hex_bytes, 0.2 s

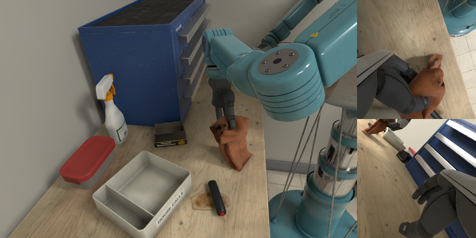R 275 451 942, -33 92 -21, -78 -39 -49, 51, tips 15 14 124, 21 79 125, 4 79 125. L 103 390 502, 10 58 -81, 11 -81 -57, 19, tips 15 -27 124, 21 -61 126, 4 -60 125. Base. Camera 512, -5 57 82, 100 9 0

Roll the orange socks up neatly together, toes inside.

8008008008008008007918008008008008008008008008007F986881E7F47D782AD61800800800800800800800800800800800800
